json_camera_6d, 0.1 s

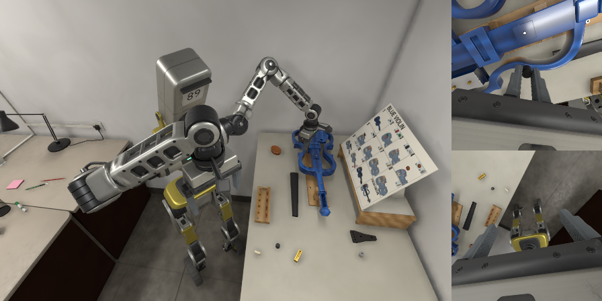R -23 111 538, 9 75 66, -83 43 -37, 110. L 422 -21 1156, 9 75 66, -67 54 -52, 17. Base. Camera 931, -9 -75 -66
{"right": {"position": [-0.023, 0.111, 0.538], "rotation": [0.555, 0.513, -0.654, -0.827, 0.425, -0.368], "gripper": 0.110}, "left": {"position": [0.422, -0.021, 1.156], "rotation": [0.738, 0.391, -0.550, -0.668, 0.536, -0.516], "gripper": 0.017}, "base": [0.000, 0.000, 0.000]}

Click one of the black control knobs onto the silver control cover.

{"right": {"position": [-0.023, 0.111, 0.538], "rotation": [0.555, 0.513, -0.655, -0.827, 0.425, -0.369], "gripper": 0.110}, "left": {"position": [0.431, -0.062, 1.191], "rotation": [0.870, 0.262, -0.418, -0.485, 0.609, -0.628], "gripper": 0.000}, "base": [0.000, 0.000, 0.000]}
